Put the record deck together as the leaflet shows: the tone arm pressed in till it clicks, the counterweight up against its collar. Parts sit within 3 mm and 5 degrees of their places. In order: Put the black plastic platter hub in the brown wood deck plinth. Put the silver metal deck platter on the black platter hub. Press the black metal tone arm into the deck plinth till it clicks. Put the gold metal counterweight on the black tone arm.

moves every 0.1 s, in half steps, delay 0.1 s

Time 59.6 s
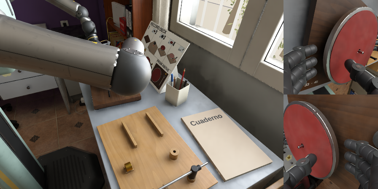C539 R469628435467579551542561433047t500467645i523531647m500531647r477532647e494549326 L441628478533579448543438434047t500533645i523468647m500469647r477468647e352532521

R502472496 L498472497
R502474496 L498474497
R499474496 L499474498
R499474496 L500474500
R499474496 L500474500
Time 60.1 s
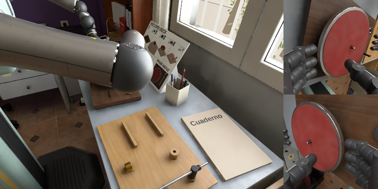C539 R469621435467579551542561433047t500467645i523531647m500531647r477532647e495546325 L441621478533579448543438434047t500533645i523468647m500469647r477468647e349530521

R499476496 L499474498
R499476496e504482502 L497474500
R500478497 L499476498
R500482497 L498482497
R500488497 L498488497
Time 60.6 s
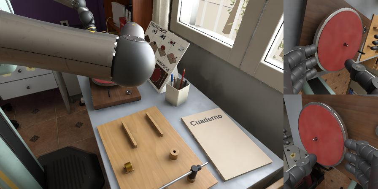C539 R469615434467579551542561433047t500467645i523531647m500531647r477532647e496542324 L441615478533579448543438434047t500533645i523468647m500469647r477468647e347528520

hold
R499496498 L499496498
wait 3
R504498489 L499498498500498500500t500503500i500497500m500496500r500497500
R509498478499500498500 L500496500500496500500t500507500i500493500m500493500r500493500
R520496463495500496500 L503496500500494500500t500510500i500490500m500490500r500490500
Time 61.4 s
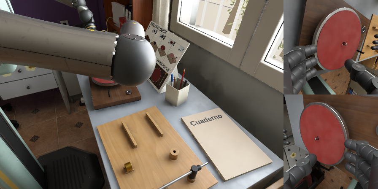C539 R469614434467579551542561433047t500467645i523531647m500531647r477532647e496541323 L440614479534579448543438434047t500533645i523468647m500468647r477468647e346528520

R529496451494500495500 L503496500500490500500t500512500i500488500m500489500r500488500
R539498439492502496500 L502496503500486500500t500513500i500488500m500488500r500488500
R546498424491502494500 L502494506502484499500t500513500i500488500m500488500r500488500
R548494420490502493500 L502494506502484499500t500513500i500488500m500488500r500488500
R548492420488502494500 L502496506500484500500t500513500i500488500m500488500r500488500
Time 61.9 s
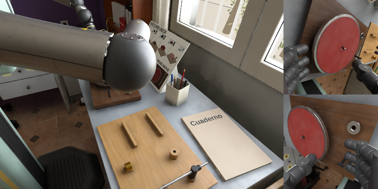C539 R477613422470583547544556429047t500467645i523531647m500531647r477532647e495537313 L441613480538579451549438438074t500546645i523454647m500455647r477454647e343528520

R550496420488502494500 L502496506500482500500t500514500i500488500m500488500r500488500
R549500421488502494500 L505496506500482500500t500513500i500488500m500488500r500488500
R546500421488502494500 L505496506500482500500t500512500i500488500m500488500r500488500
R546498421490502493500e490476463 L505496506500484500500t500510500i500491500m500491500r500489500
R546498418488502494500 L504496505500484500500t500509500i500492500m500492500r500492500
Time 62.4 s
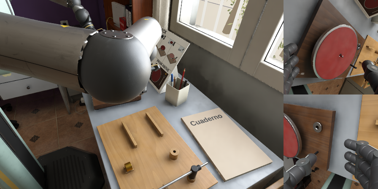C539 R492613398477590538545544423047t500467645i523531647m500531647r477532647e492532300 L443612482546579459559438448114t500566645i523434647m500434647r477434647e339528519

R548494420488502494500 L505494506502482499500
R546496421488502494500 L505494506502482499500
R547496423488502491500 L504494505500484500500m500499500
R550496420488502491500 L504496505500484500500
R549496419488500494500 L505496506500484500500
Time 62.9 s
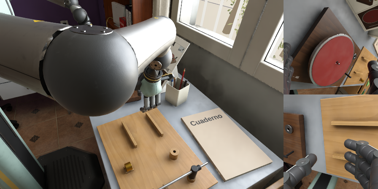C539 R505612376483594529546533418047t500467645i523531647m500531647r477532647e488527289 L445611484552579467566438458126t500575645i523426647m500426647r477426647e337528518

R546496418488502494500 L505496506500484500500
R548494420488502494500e490484483 L503496508500482500500
R549494421488502494500e493472488 L502496506500482500500
R550496423487502492500e495470494 L502496506500484500500
R553498423484502489500e497474500 L503496508500484500500
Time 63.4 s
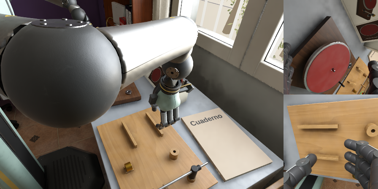C539 R519611354489598519546522414047t500467645i523531647m500531647r477532647e485523283 L446611487556579475572438469126t500575645i523426647m500426647r477426647e335528518

R553502423483502490500e500474503 L503496508500482500500
R550506426487502492500e501482504 L503494508502482499500
R550514426491502494500e500494500 L503494508502484499500
R548528427491500494500e504504505 L505496506500484500500
R547534433491500494500 L504496505500484500500
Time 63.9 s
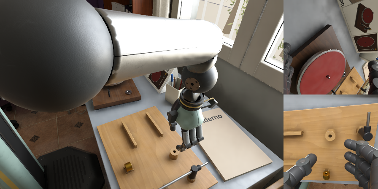C539 R532612335496600508546509412047t500467645i523531647m500531647r477532647e484518282 L447610489560579484576438479126t500575645i523426647m500426647r477426647e335528518

R540530443492500496500 L504496505500486500500
R529520456492500496500 L501498504500490500500
R519510471 L500498503500494500500
R508506484498500497500 L500498503500496500500
R502502493
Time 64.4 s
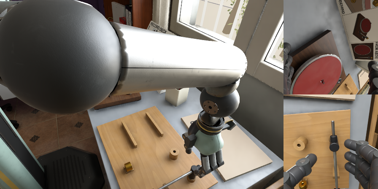C539 R543620319499600501546501411047t500467645i523531647m500531647r477532647e485520284 L449609491561579491578439489126t500575645i523426647m500426647r477426647e336529518

hold
hold
R497498500
L497498500
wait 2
R498498501 L496498501
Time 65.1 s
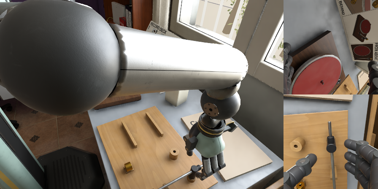C539 R544621318500600500546500411047t500467645i523531647m500531647r477532647e485520284 L449609491561579492578439490126t500575645i523426647m500426647r477426647e336529518

hold
hold
R497498500
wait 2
R497500500
R496504498
R496510498
